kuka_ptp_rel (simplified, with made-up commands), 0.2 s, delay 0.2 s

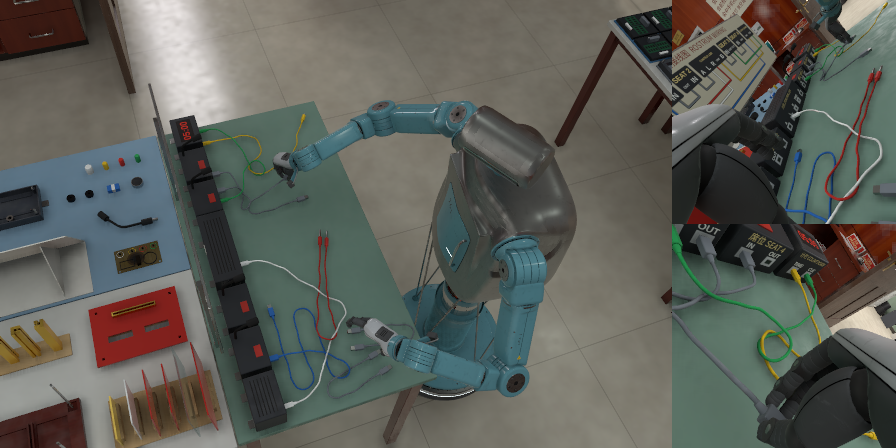R joints 51 41 -53 77 20 -85 79, 560 -410 64, -8 -8 -99, 62 -79 2, 10, tips 15 32 124, 22 58 125, 4 57 126. L joints 7 36 10 122 73 -77 -32, 422 255 183, 19 -23 -96, -61 73 -30, 96, tips 15 12 123, 21 -106 124, 4 -106 125. Torso joints 347. Base. Camera 697 894 1795, -13 -53 -84, -98 17 4

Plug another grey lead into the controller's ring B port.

R: PTP_REL {A1 1.17, A2 1.07, A3 -0.17, A4 -3.98, A5 4.95, A6 10.36, A7 -13.29}
R: GRIP(0.0)
